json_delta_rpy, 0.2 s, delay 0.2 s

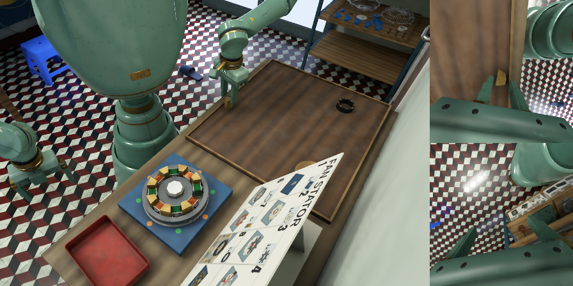R 234 -347 764, 0 0 -100, -5 100 0, 108. L 240 249 879, 0 0 -100, -98 -19 1, 34. Base. Camera 863 -155 1491, -57 33 -75, 48 88 1

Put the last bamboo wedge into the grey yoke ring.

{"left": {"position": {"x": 0.2, "y": 0.0, "z": -0.8}}}
